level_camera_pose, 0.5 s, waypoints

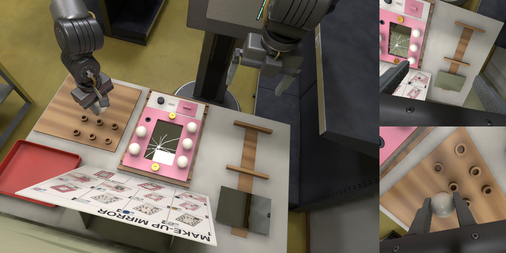R -232 668 416, 0 100 0, -63 0 -78, 35. L 196 413 344, 0 100 0, 98 0 -18, 110. Base. Camera 767, 9 88 47, 100 -10 0
R442667354500600500437500422035 L549603336500600500598500482110 B500500500

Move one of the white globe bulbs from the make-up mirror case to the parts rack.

R425669354500600500417500445030
